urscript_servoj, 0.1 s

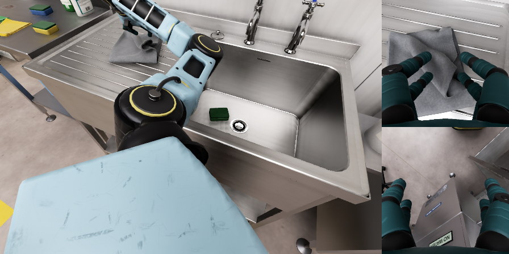R joints 144 54 -126 110 -59 91 136, 418 -242 1033, 0 0 -100, 0 100 0, 112, tips 19 -66 131, 19 66 131, -19 66 131, -19 -66 131. L joints 73 44 80 93 143 97 -155, 142 798 996, 34 58 -74, 85 -53 -2, 40, tips 19 29 131, 19 -28 131, -19 -28 131, -19 29 131. Torso joints 610. Camera 77 71 1301, 20 56 -80, 94 -34 0
servoj([2.5189, 0.9433, -2.1976, 1.9140, -1.0318, 1.5905, 2.3747]) # right
rq_move(0) # right
set_thumb([0.019, -0.066, 0.131]) # right
set_index([0.019, 0.066, 0.131]) # right
set_middle([-0.019, 0.066, 0.131]) # right
set_ring([-0.019, -0.066, 0.131]) # right
servoj([1.2671, 0.7669, 1.3926, 1.6292, 2.4879, 1.6895, -2.7084]) # left
rq_move(163) # left
set_thumb([0.019, 0.029, 0.131]) # left
set_index([0.019, -0.028, 0.131]) # left
set_middle([-0.019, -0.028, 0.131]) # left
set_ring([-0.019, 0.029, 0.131]) # left
set_torso([0.610])

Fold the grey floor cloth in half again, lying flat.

servoj([1.2867, 0.7818, 1.3625, 1.5702, 2.4799, 1.6611, -2.6395]) # left
rq_move(143) # left
set_thumb([0.019, 0.031, 0.131]) # left
set_index([0.019, -0.031, 0.131]) # left
set_middle([-0.019, -0.030, 0.131]) # left
set_ring([-0.019, 0.031, 0.131]) # left
